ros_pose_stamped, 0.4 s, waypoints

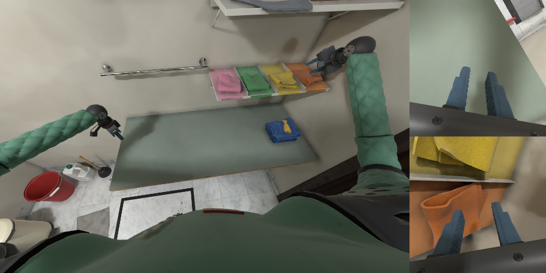R 768 -689 1215, 71 1 -71, 62 47 63, 38. L 700 439 901, 0 -5 -100, 77 64 -3, 22. Base. Head -9 54. Camera 133 -12 1603, 57 -9 -82, -15 -99 0
right_pose: {position: {x: 0.7680, y: -0.6892, z: 1.2152}, orientation: {x: 0.474, y: 0.793, z: 0.203, w: 0.325}}
right_gripper: {position: 0.0381}
left_pose: {position: {x: 0.6996, y: 0.4389, z: 0.9014}, orientation: {x: 0.424, y: 0.905, z: -0.023, w: 0.011}}
left_gripper: {position: 0.0224}
base: {forward: 0.0000, left: 0.0000, turn_left: 0.000}
head: {pan: -0.151, tilt: 0.949}

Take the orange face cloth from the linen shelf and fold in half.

right_pose: {position: {x: 0.8370, y: -0.7135, z: 1.1982}, orientation: {x: 0.292, y: 0.896, z: 0.105, w: 0.317}}
left_pose: {position: {x: 0.6999, y: 0.4389, z: 0.9011}, orientation: {x: 0.424, y: 0.905, z: -0.024, w: 0.012}}
base: {forward: -0.0001, left: -0.0001, turn_left: 0.000}
head: {pan: -0.152, tilt: 0.947}
